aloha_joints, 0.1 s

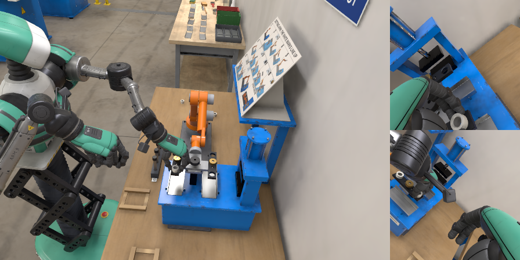R joints 62 71 -15 120 84 -102 26, 399 -305 474, 1 0 -100, 98 20 1, 37, tips 15 21 124, 24 73 125, 7 73 126, -10 40 66, -21 39 60. L joints 95 -8 -86 59 56 -80 69, 566 -155 306, 0 0 -100, -100 0 0, 17, tips 15 -29 124, 24 -61 125, 7 -62 125, -10 -43 56, -22 -42 50. Torso joints 339. Base. Camera 627 -772 1005, 0 77 -64, 100 6 6
[1.657, -0.142, -1.507, 1.025, 0.983, -1.389, 1.205, 0.18, 0.015, -0.029, 0.124, 0.024, -0.061, 0.125, 0.007, -0.062, 0.125, -0.010, -0.043, 0.056, -0.022, -0.042, 0.050, 1.074, 1.233, -0.262, 2.087, 1.466, -1.779, 0.458, 0.39, 0.015, 0.021, 0.124, 0.024, 0.073, 0.125, 0.007, 0.073, 0.126, -0.010, 0.040, 0.066, -0.021, 0.039, 0.060, 0.339, 0.000, 0.000, 0.000]

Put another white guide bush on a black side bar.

[1.656, -0.138, -1.507, 1.032, 0.982, -1.385, 1.202, 0.19, 0.015, -0.028, 0.124, 0.024, -0.062, 0.125, 0.007, -0.063, 0.125, -0.010, -0.043, 0.056, -0.022, -0.042, 0.051, 1.075, 1.233, -0.261, 2.086, 1.466, -1.780, 0.458, 0.39, 0.015, 0.020, 0.124, 0.024, 0.073, 0.125, 0.007, 0.074, 0.125, -0.010, 0.040, 0.066, -0.021, 0.039, 0.059, 0.339, 0.000, 0.000, 0.000]
